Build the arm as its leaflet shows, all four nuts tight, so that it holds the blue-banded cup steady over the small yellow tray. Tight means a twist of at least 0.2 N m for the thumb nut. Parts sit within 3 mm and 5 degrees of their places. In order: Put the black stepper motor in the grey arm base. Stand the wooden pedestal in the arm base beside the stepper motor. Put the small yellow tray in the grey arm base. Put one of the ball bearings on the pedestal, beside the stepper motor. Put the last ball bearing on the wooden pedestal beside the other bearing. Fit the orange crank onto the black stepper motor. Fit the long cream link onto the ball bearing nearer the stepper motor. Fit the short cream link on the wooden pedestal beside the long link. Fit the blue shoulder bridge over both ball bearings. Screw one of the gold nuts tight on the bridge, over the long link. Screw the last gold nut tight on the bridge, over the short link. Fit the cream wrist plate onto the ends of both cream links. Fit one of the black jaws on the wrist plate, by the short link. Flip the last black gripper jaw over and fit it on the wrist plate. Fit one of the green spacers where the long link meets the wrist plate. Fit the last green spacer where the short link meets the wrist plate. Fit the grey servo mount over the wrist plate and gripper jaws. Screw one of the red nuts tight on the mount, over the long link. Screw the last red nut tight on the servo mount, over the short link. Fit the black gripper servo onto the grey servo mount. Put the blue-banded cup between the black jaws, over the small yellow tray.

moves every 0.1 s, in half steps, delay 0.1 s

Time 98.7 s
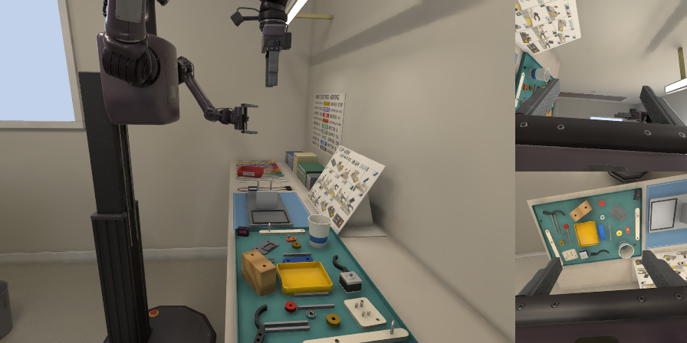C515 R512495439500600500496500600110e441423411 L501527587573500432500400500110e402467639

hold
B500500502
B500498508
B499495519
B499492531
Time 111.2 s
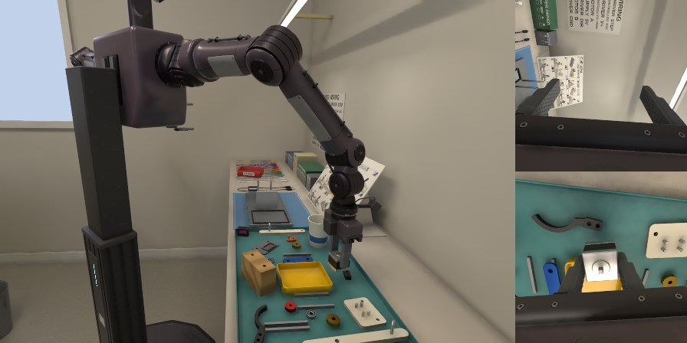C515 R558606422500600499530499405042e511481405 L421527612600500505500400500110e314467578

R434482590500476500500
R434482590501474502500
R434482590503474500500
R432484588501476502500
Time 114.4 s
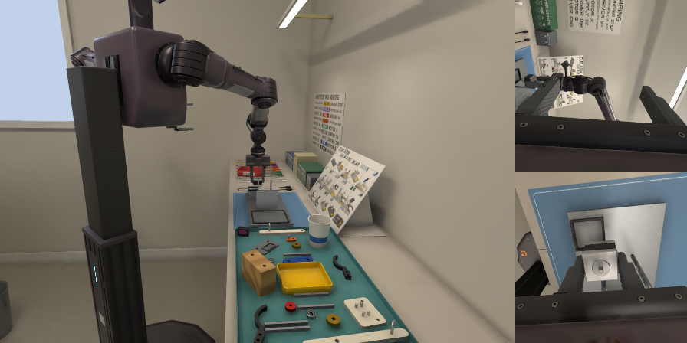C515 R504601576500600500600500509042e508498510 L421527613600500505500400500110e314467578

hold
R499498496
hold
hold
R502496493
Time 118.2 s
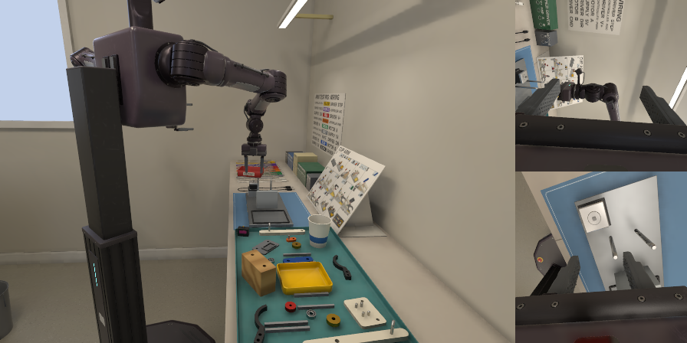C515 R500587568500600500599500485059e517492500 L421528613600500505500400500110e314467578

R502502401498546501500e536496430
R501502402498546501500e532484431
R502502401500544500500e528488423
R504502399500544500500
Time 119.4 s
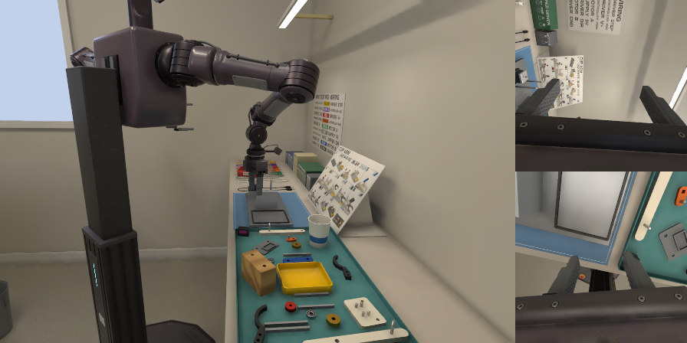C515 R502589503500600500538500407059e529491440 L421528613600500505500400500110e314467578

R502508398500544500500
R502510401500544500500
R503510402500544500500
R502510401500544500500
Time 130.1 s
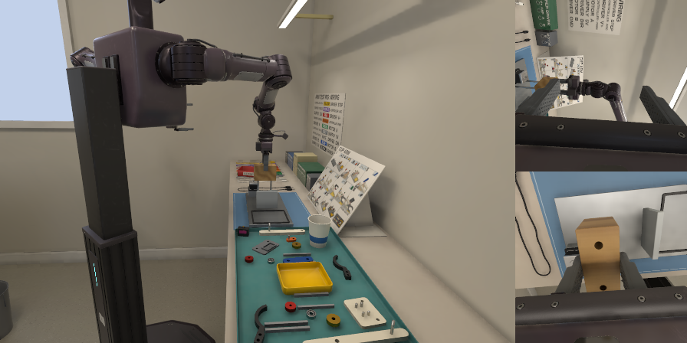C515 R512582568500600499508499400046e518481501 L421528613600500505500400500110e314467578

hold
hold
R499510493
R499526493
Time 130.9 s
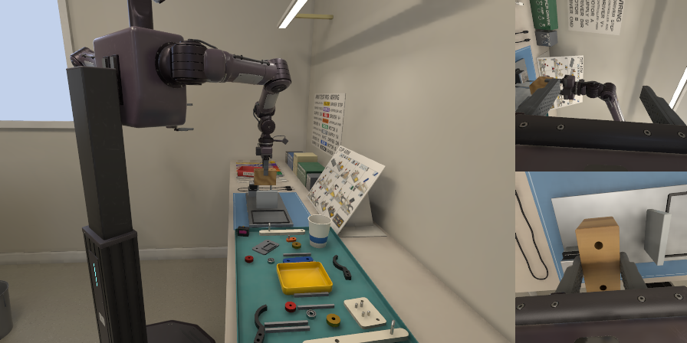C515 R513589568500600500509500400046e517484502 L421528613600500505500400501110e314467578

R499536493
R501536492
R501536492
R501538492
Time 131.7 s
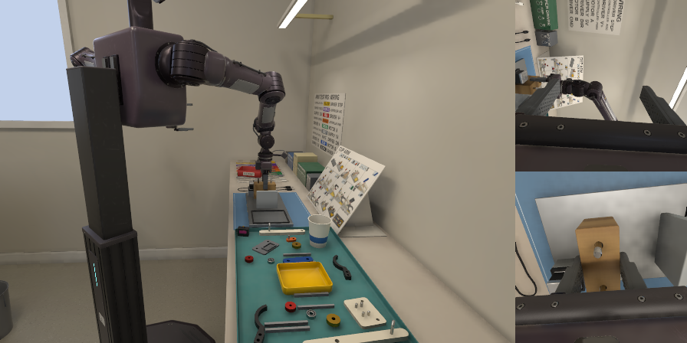C515 R512605568500600500509500400046e513494505 L421528613600500505500400501110e314467578

R501506492
hold
hold
R501502492500500500512
hold
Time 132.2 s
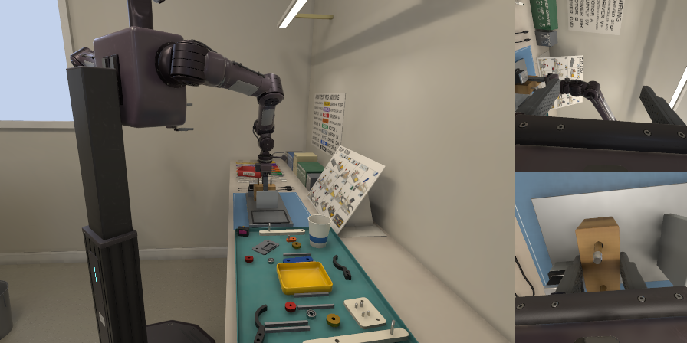C515 R512607568500600500509500400046e512496505 L421528613600500505500400500110e314467578

hold
hold
hold
hold
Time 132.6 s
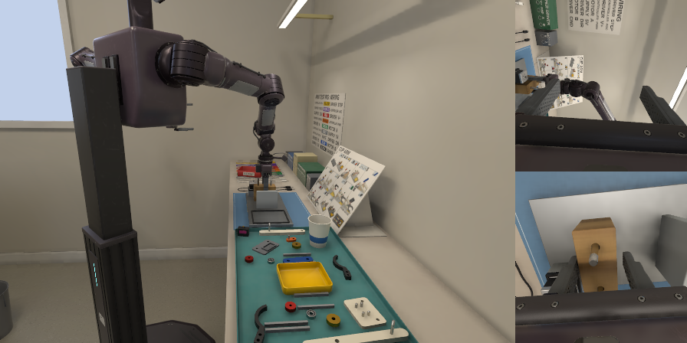C515 R513607567500600500509500400058e512496505 L421528613600500505500400500110e314467578

hold
hold
R499498498
hold
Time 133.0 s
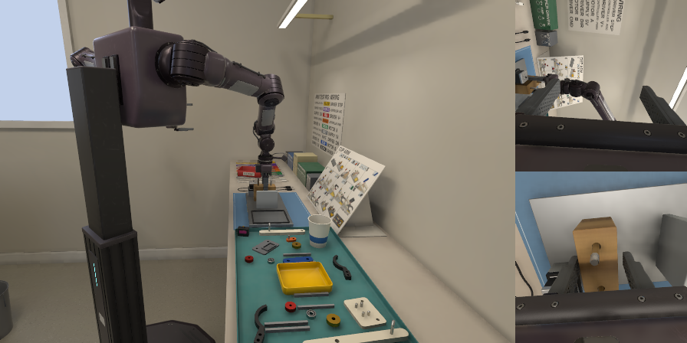C515 R513607567500600500509500400058e512496505 L421528613600500505500400500110e314467578

hold
hold
R500474497
R499446496e512462498
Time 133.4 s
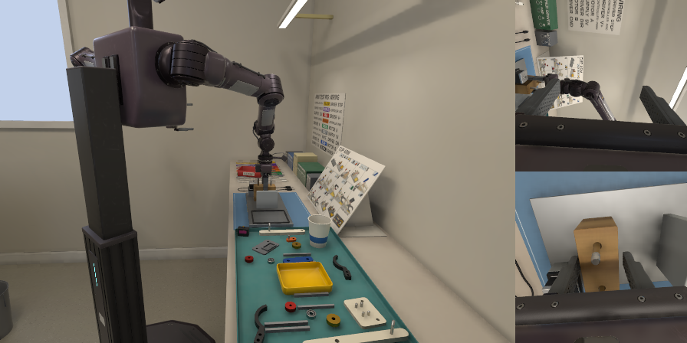C515 R512607568500600500509500400058e512496505 L421528613600500505500400500110e314467578

R501426492500502500500
R499424480500506500460
R498442450500514500460
R496466418500522500460
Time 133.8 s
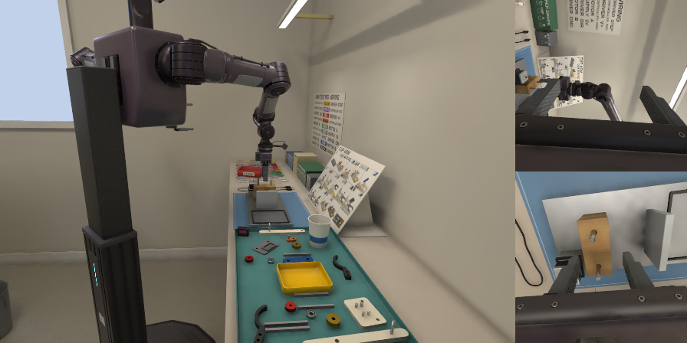C515 R512592565500600500505500400058e517486501 L421528613600500505500400500110e314467578

R494490397498526501500
R493506390498528501500
R493516390500530500466
R493516390500530500500
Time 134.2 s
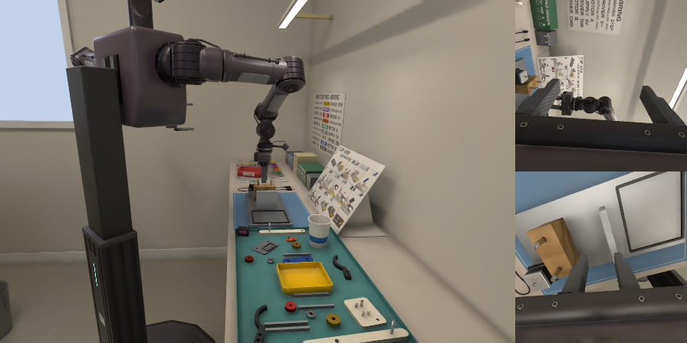C515 R511590543500600500485500401028e527484483 L421528613600500505500400500110e314467578

R493514390498528501500e518504414
R495514391498530501500e512500413
R499516390500530500500e506502408
R503516389500530500500e499502400
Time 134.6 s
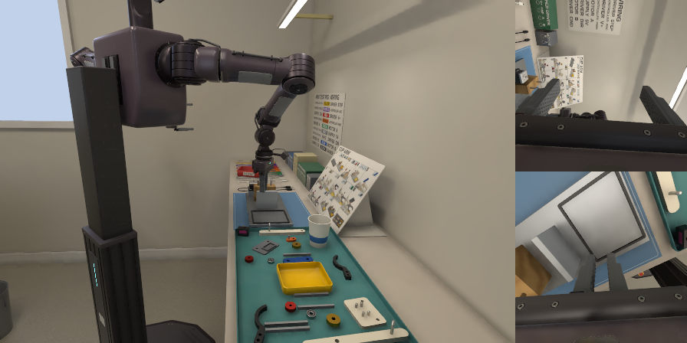C515 R510594517500600500460500408016e532485457 L421528613600500505500400500110e314467578

R509516390500530500500e491502399
R513516392500530500500
R519516392500530500500
R523514394500532500500
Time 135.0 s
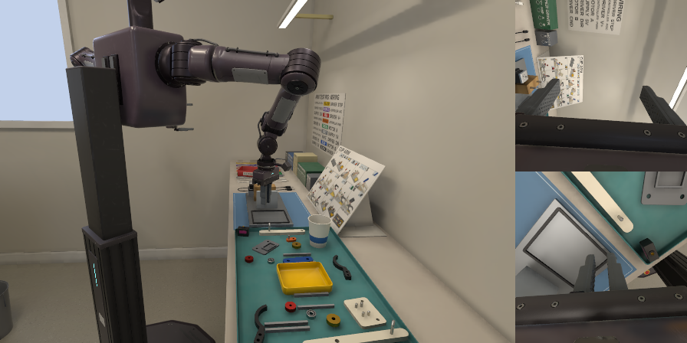C515 R513598493500600500440500420016e528485434 L421528613600500505500400500110e314467578

R528516395500532500500
R535516397500530500500
R539514399500530500500
R543514401500530500500
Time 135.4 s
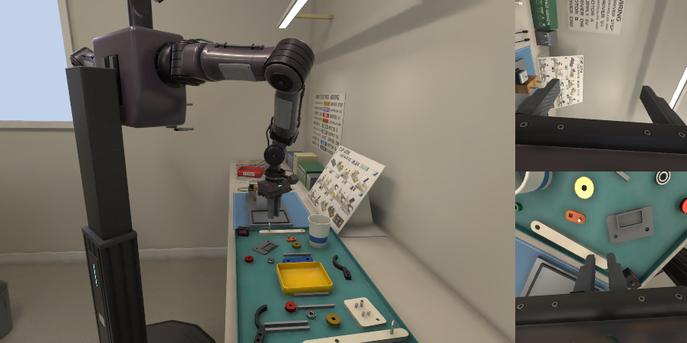C515 R519601473500600500425500434016e520484417 L421527613600500505500400500110e314467578

R547514403500530500500
R553514406500530500500
R557514408500530500500
R557514408500530500500
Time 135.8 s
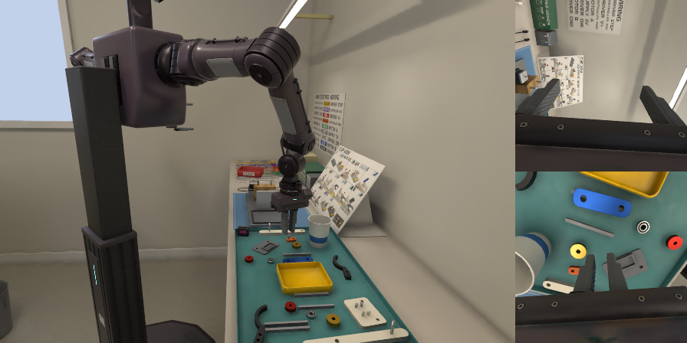C515 R531604452499600500411500453016e510482405 L421527613600500505500400500110e314467578

R557514408500530500500
R555514409499528498500
R555516409499528498500
R553518413500528500500
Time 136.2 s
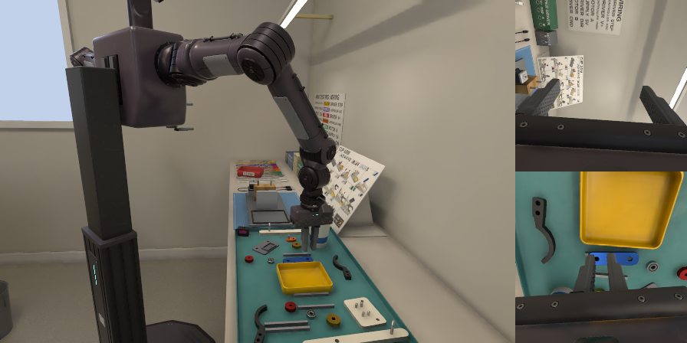C515 R545608430500600500403500477016e507481402 L421527613600500505500400500110e314467578

R543520435500522500500
R526522459499514498500
R511514481
R501504494
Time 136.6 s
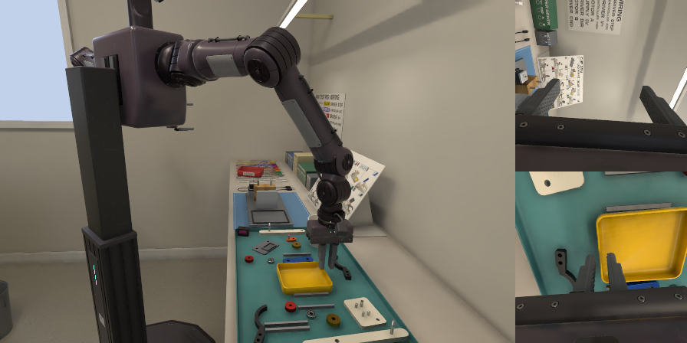C515 R552612420500600500401500488016e510482404 L422527612600501505500400500110e314467578

hold
hold
hold
R499498498
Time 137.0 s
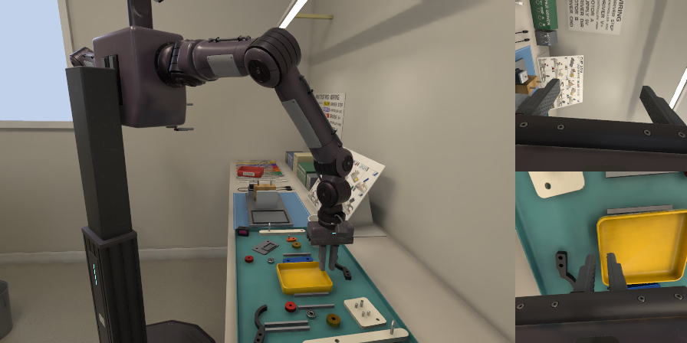C515 R552613420500600500401500488016e510482405 L421527613600500505500400500110e314467578

R500508500
R498524501
R497532503502500499500
R500528503
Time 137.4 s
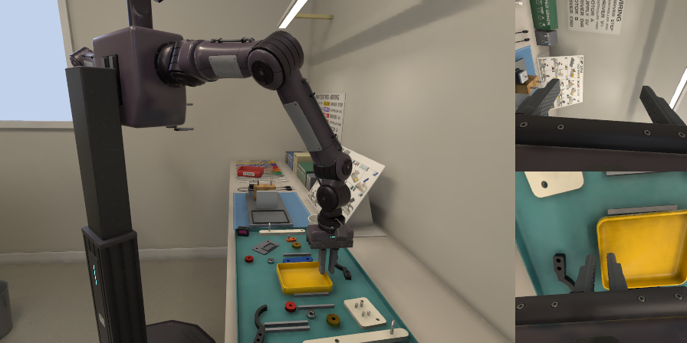C515 R552617420500600500401500488016e513484408 L421528613600500505500400500110e314467578

R498518501
hold
hold
R497498500500500500494
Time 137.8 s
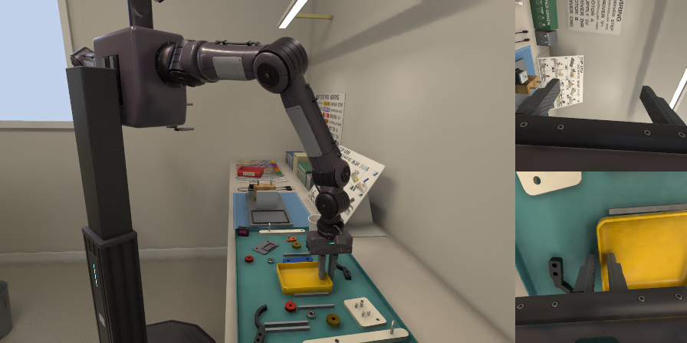C515 R552620420500600500401500488016e514485410 L422527613600500505500400500110e314467578

hold
hold
hold
R499498498500500500497
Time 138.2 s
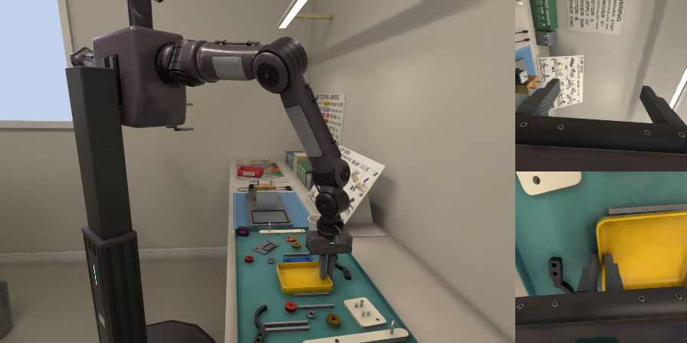C515 R552620420500600500401500488009e515485410 L421528613600500505500400500110e314467578

hold
R499498498500500500497
hold
hold
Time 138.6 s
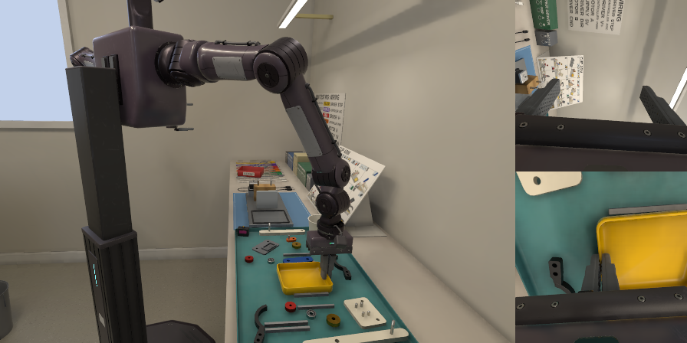C515 R552620420500600500401500488002e515485410 L421527613600500505500400500110e314467578

R497484500500500500504
R497466500
R497444500
R497428500
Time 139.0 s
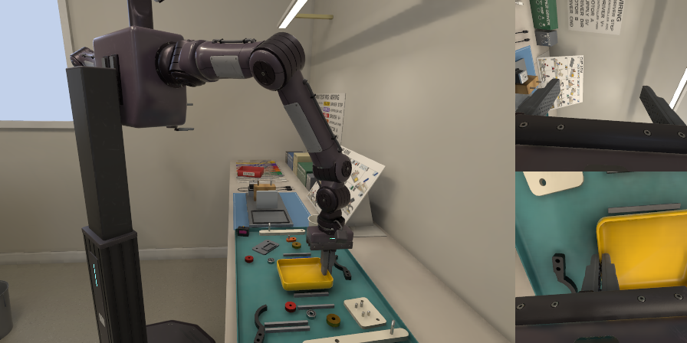C515 R552615420500600500401500488002e512483407 L422527613600500505500400500110e314467578

R497418500
R496414508
R492422535
R487438564500502500500
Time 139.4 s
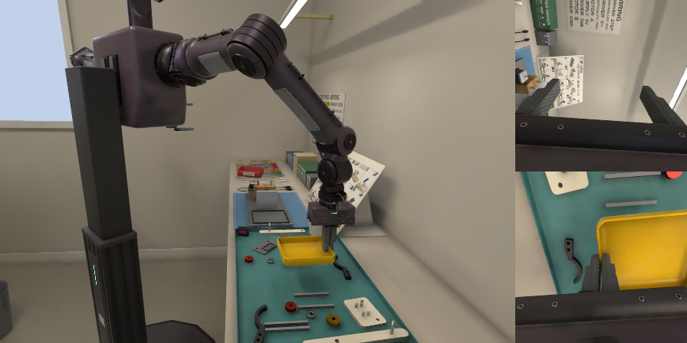C515 R552597422500600500401500488002e502478398 L421527612600500505500400500110e314467578

R482462589
R479482604
R478490610
R478492610
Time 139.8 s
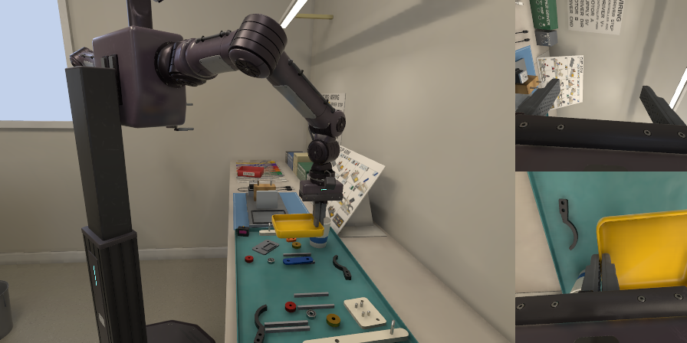C515 R548590442500600500401500489002e503478398 L421528613600500505500400500110e314467578

R477494608501502502500
R477496608
R479496607
R479498607
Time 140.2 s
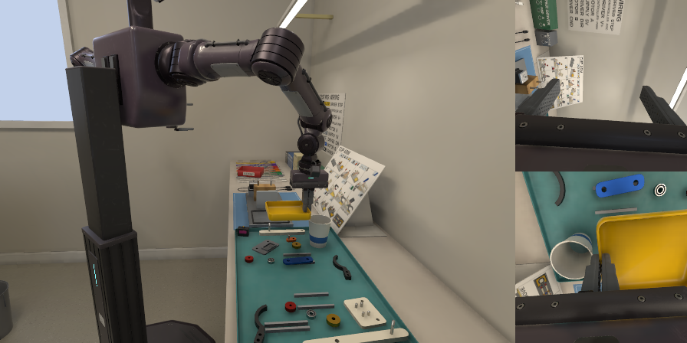C515 R543589469500600500400500490002e516482411 L421527613600500505500400500110e314467578

R477500608
R477504608
R479506607500502500500
R479506607e538518598
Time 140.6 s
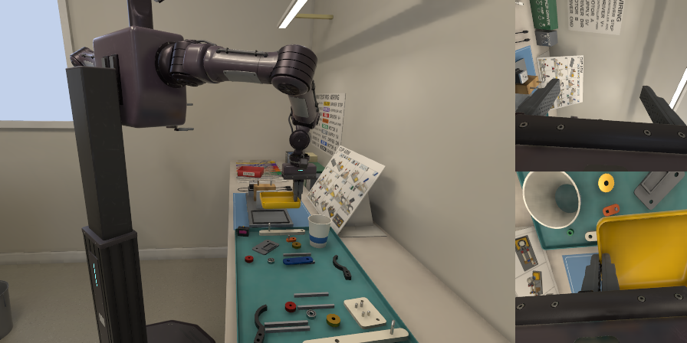C515 R539590490500600500400500490002e523486423 L421528613600500505500400500110e314467578

R479506607e530518601
R479510604e522518600
R479530594
R483552578
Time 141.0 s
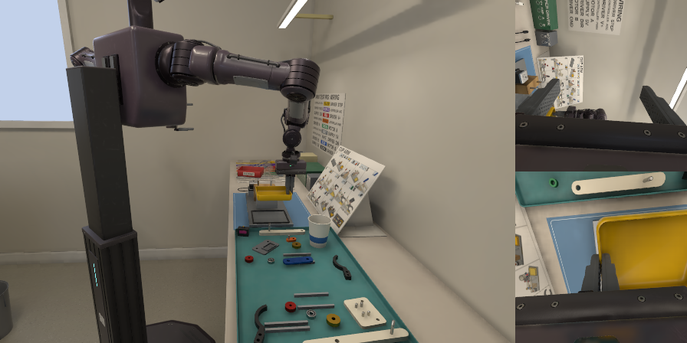C515 R534594516500600500400500491002e530492450 L421528613600500505500400500110e314467578

R491574546
R497584515
R499566498
R499536493
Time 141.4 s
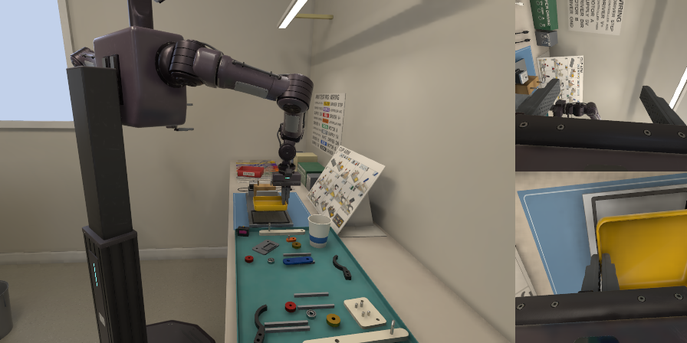C515 R532609523500600500400500491002e529499460 L421528613600500505500400501110e314467578

R501512494
R500502497500502500500
hold
hold
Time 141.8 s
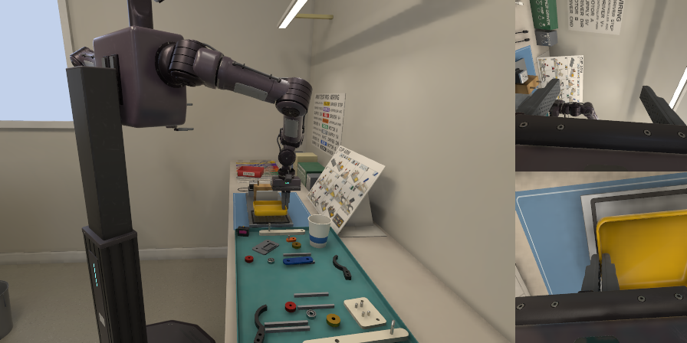C515 R533612523500600500400500492002e529501461 L421528613600500505500400500110e314467578

R499510486
R500518477
R499518480501498502500
R500514487
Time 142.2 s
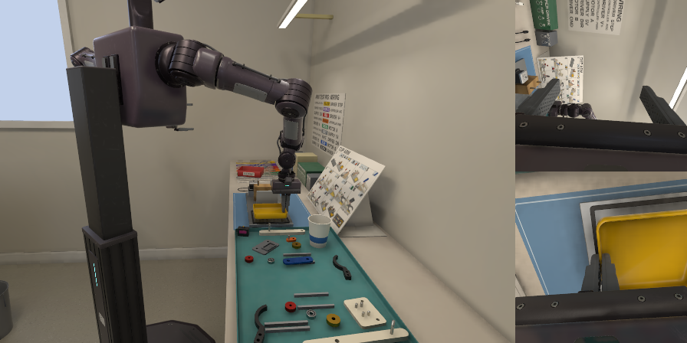C515 R533615520500600500400500492002e528502459 L421528613600500505500400500110e314467578

R499514493
R499510498
R499504498
Re502496509
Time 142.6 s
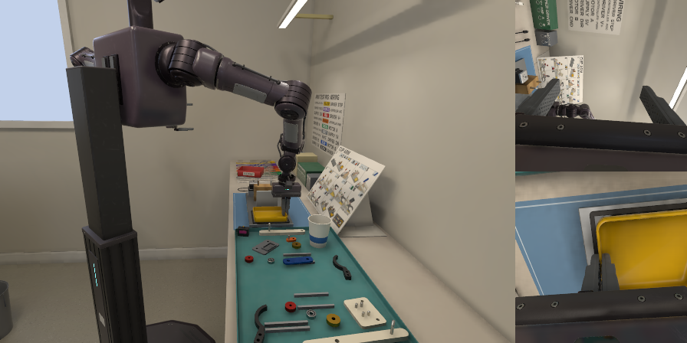C515 R532617519500600500400500491002e528503459 L421528613600500505500400500110e314467578

hold
hold
R500502497500500500512
hold
hold
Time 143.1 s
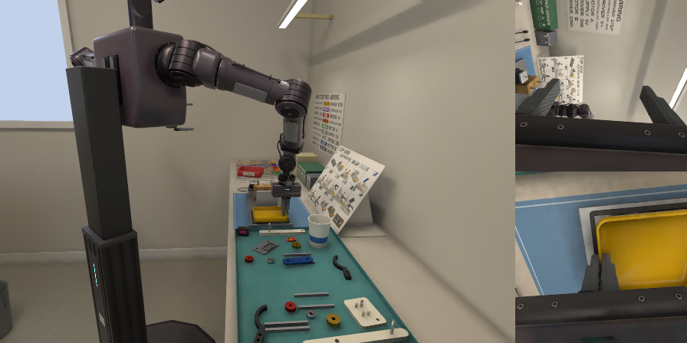C515 R532617519500600500400500491002e528502460 L421528613600500505500400500110e314467578

hold
hold
hold
hold
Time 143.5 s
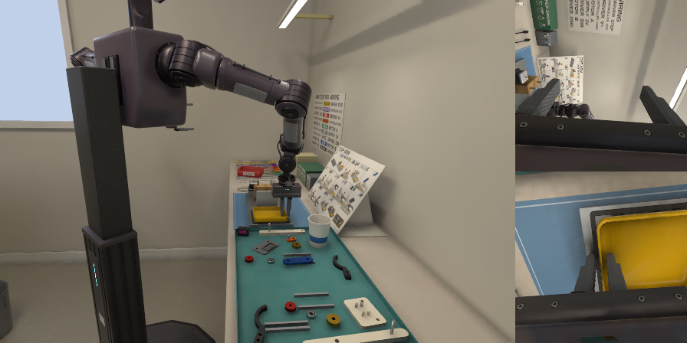C515 R533618519500600500400500491014e528503460 L421528613600500505500400500110e314467578

hold
R499476498
R499456493500502500520
R502452470500510500500
R503462443500520500500
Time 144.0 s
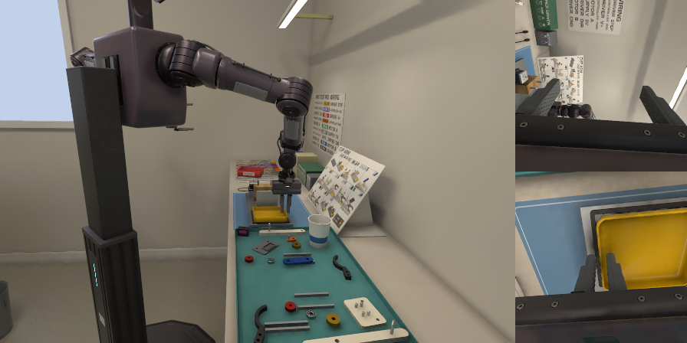C515 R533612518500600500400500492014e529499455 L421528613600500505500400500110e314467578

R506480421500526500500
R507496407500532500500
R508504401500534500500
R503504402500534500500
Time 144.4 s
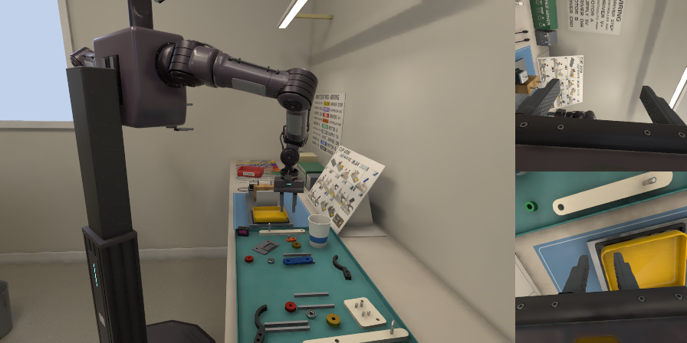C515 R534608503500600500401500511034e528496442 L421528613600500505500400500110e314467578

R497504404500534500500
R491504407500534500500
R484506407500534500500
R478506410500534500500
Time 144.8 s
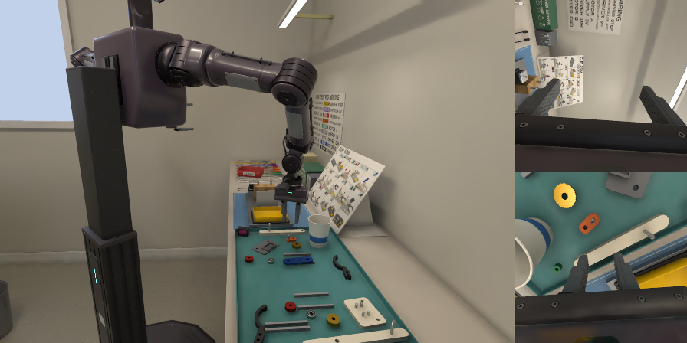C515 R533609480500600500408500539034e522491422 L421528613600500505500400500110e314467578

R471504410500534500500
R465504412500534500500
R458504416500534500500
R453504417500534500500
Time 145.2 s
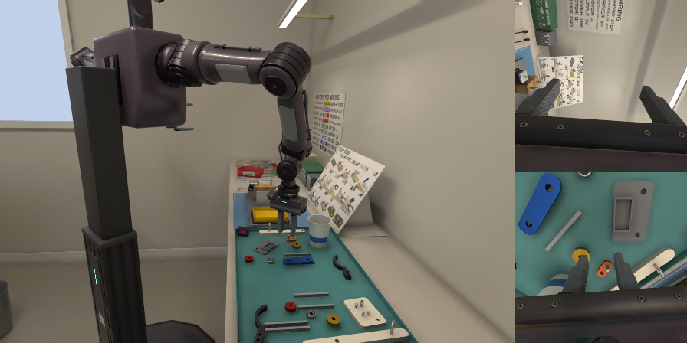C515 R528610463500600500419500559034e517486413 L421527613600500505500400500110e314467578

R452506415500532500500
R454508421502530499500
R464514439502524499500
R479520461500516500500
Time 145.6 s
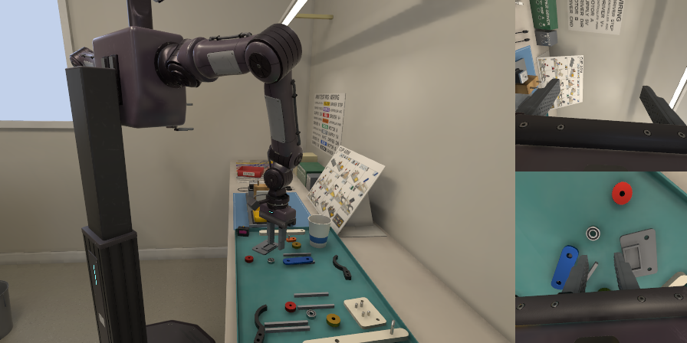C515 R517612443501600500438501579034e509478404 L421527613600500505500400500110e314467578

R491514482
R496504495501502502500
hold
hold
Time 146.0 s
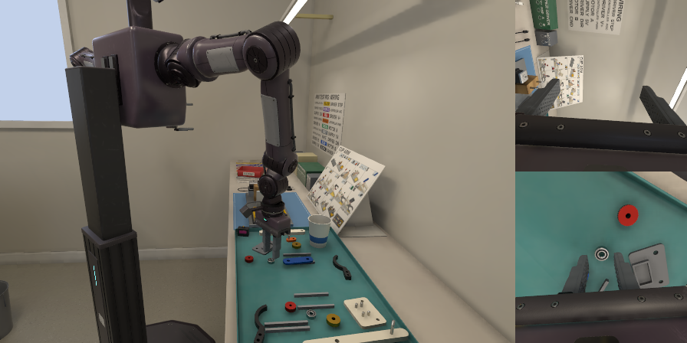C515 R515615440500600500442500582034e510479404 L422528613600500505500400500110e314467578

R499514498
R499530498499500498500
R500530500
R501522502
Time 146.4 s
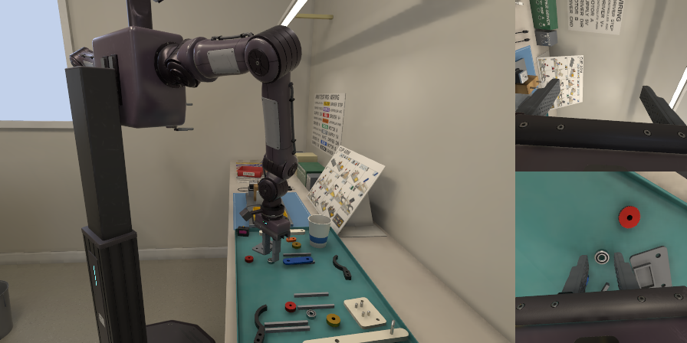C515 R515618440500600500442500582034e511481406 L421527613600500505500400500110e314467578

R500512500
hold
hold
R497498500500500500493
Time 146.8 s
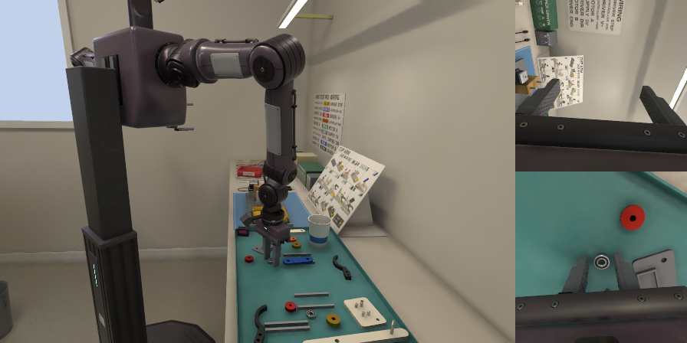C515 R515621440500600500442501582034e513483407 L422528613600500505500400500110e314467578

hold
R500500500
R499500498500500500493
R499500498
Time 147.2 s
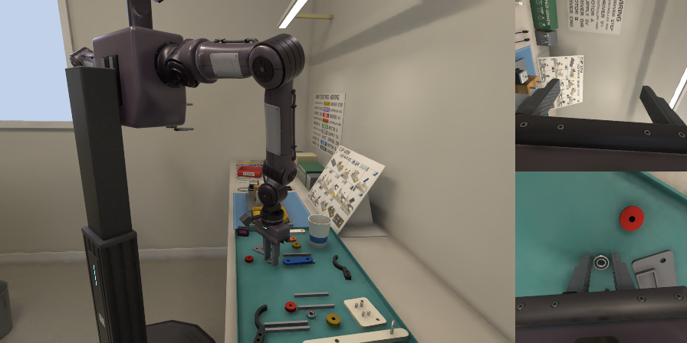C515 R515621440500600500442501582027e513483407 L421528613600500505500400500110e314467578

R499500498500500500493
hold
hold
hold
hold
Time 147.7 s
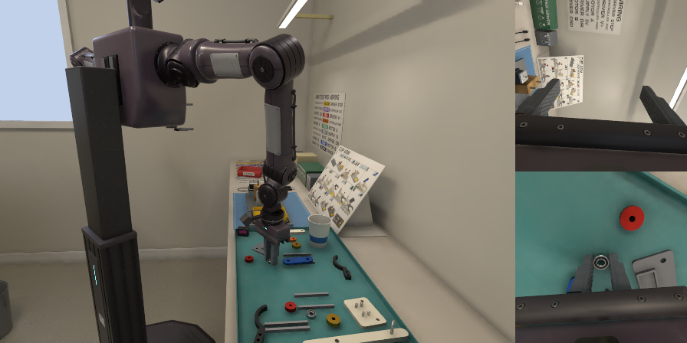C515 R515621440500600500442501582021e513483407 L421528613600500505500400500110e314467578

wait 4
R499484498
R498468504500498500500
R497458528500490500500
R493456555500480500500
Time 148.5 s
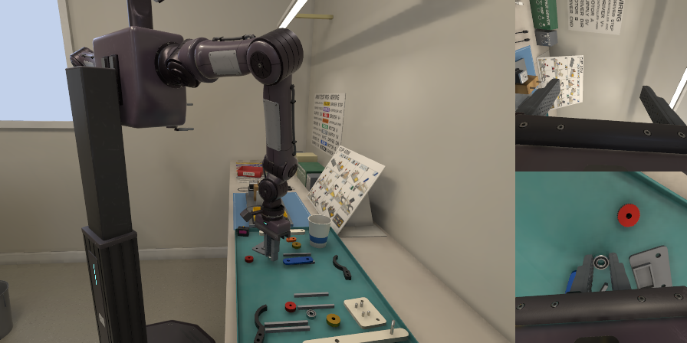C515 R515617441500600499441501581021e511481406 L421527613600500505500400500110e314467578

R491458582500472500500
R489464598500466500500
R492468604500464500500
R489470604500464500500
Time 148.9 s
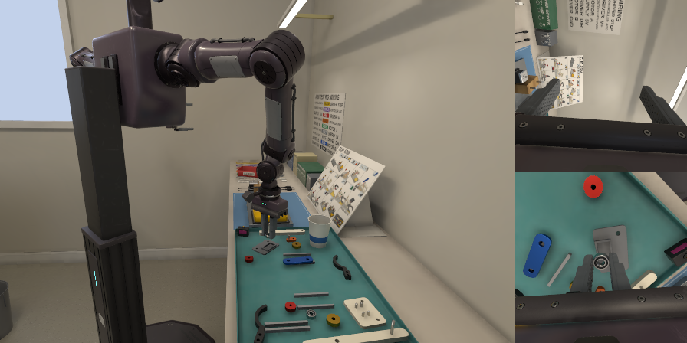C515 R513608460501600500425501566021e513482408 L421528613600500505500400500110e314467578

R489470604500464500500e543532566
R489468604500464500500e544528577
R492468604500464500500
R488472603498464501500
